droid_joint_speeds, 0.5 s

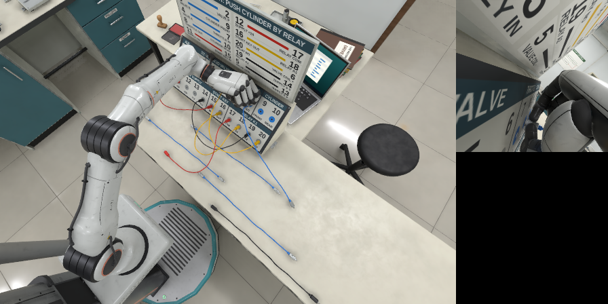R joints -19 50 62 -104 108 65, 775 -14 170, -2 -58 -81, 36 -77 54, 0, tips 25 53 155, 26 79 157, 9 64 89, -14 62 79, -31 59 72. Torso joints 474. Base. Camera 382 -278 892, 24 26 -93, 64 -76 -5

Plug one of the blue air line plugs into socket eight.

[0.00, -0.02, 0.03, 0.00, 0.00, 0.01, 1.00, 0.000, 0.000, 0.000, 0.000, 0.000, 0.000, 0.000, 0.000, 0.000, 0.000, 0.000, 0.000, 0.000, 0.000, 0.000, 0.000, 0.000, 0.000, 0.000]
